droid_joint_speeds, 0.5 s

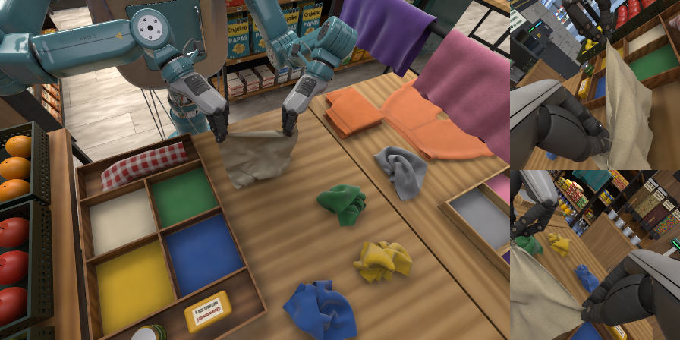R joints 88 24 -84 108 34 -73 69, 552 3 983, 24 8 -97, 91 34 25, 0, tips 12 40 125, 17 49 125, 4 49 125. L joints 47 16 -6 93 53 -95 -37, 564 178 938, 8 -11 -99, -52 84 -14, 0, tips 13 -39 124, 20 -48 125, 4 -49 126. Torso joints 277. Base. Camera 889 -86 1379, -47 26 -85, 42 91 4

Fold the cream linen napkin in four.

[-0.10, 0.04, -0.06, 0.18, -0.09, -0.07, 0.10, 1.00, 0.000, 0.000, 0.000, 0.000, 0.000, 0.000, 0.000, 0.000, 0.000, -0.26, 0.03, 0.03, 0.24, 0.00, 0.05, 0.01, 1.00, 0.000, 0.000, 0.000, 0.000, 0.000, 0.000, 0.000, 0.000, 0.000, -0.002, 0.000, 0.000, 0.000]
